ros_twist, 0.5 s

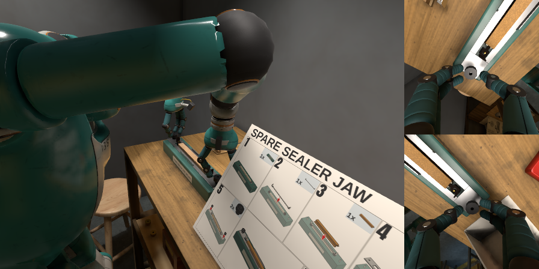R 436 -62 86, 0 0 -100, 85 -53 0, 29, tips 0 -24 145, 12 23 146, -12 23 146. L 379 246 89, 0 0 -100, -75 -67 0, 29, tips 0 23 145, 12 -23 146, -12 -23 146. Base. Camera 185 -606 486, 31 85 -42, 95 -32 5

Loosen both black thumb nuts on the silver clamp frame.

right_twist: {linear: {x: 0.003, y: 0.002, z: 0.001}, angular: {x: -0.01, y: -0.01, z: -2.07}}
right_gripper: {position: 0.030}
right_thumb: {thumb_x: 0.000, thumb_y: 0.000, thumb_z: 0.000}
right_index: {index_x: 0.000, index_y: 0.000, index_z: 0.000}
right_middle: {middle_x: 0.000, middle_y: 0.000, middle_z: 0.000}
left_twist: {linear: {x: 0.001, y: 0.003, z: -0.002}, angular: {x: 0.00, y: 0.00, z: -2.17}}
left_gripper: {position: 0.030}
left_thumb: {thumb_x: 0.000, thumb_y: 0.000, thumb_z: 0.000}
left_index: {index_x: 0.000, index_y: 0.000, index_z: 0.000}
left_middle: {middle_x: 0.000, middle_y: 0.000, middle_z: 0.000}
cmd_vel: {linear: {x: 0.000, y: 0.000}, angular: {z: 0.000}}
